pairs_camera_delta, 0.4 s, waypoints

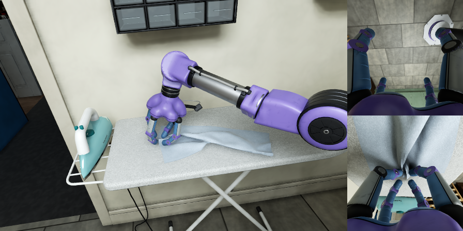R -50 80 746, -21 84 51, -60 30 -74, 30, tips 0 -23 179, 26 2 178, 0 26 179, -26 0 179. L -171 296 70, 7 85 52, 65 -44 62, 195, tips 0 110 179, 110 0 179, 0 -110 179, -110 0 179. Camera 1357, -7 -85 -52

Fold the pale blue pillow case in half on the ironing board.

R: position x=+5 y=+4 z=+3 rotation rx=-0.2 ry=-0.1 rz=+0.0 grip=-15 thumb thumb_x=+0 thumb_y=+8 thumb_z=+0 index index_x=-8 index_y=-2 index_z=+0 middle middle_x=+0 middle_y=-9 middle_z=-1 ring ring_x=+9 ring_y=+0 ring_z=-1 | L: position x=+0 y=+0 z=+0
